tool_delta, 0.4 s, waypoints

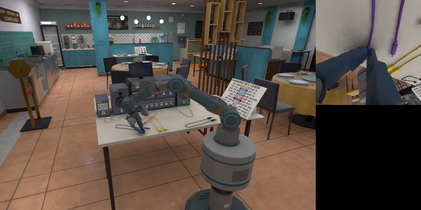R -117 695 1267, 40 91 5, 62 -31 72, 6. Base. Camera 1511, 0 36 93, 100 1 0

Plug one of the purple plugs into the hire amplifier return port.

R502482496509489529502 B500500500
